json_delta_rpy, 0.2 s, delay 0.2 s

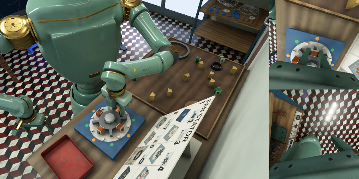R 247 -350 664, 0 0 -100, -50 -87 0, 110. L 461 -2 874, -1 0 -100, 90 43 0, 32. Base. Camera 863 -155 1491, -57 33 -75, 48 88 1

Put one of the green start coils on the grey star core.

{"left": {"position": {"x": 0.6, "y": -0.2, "z": 11.8}}}
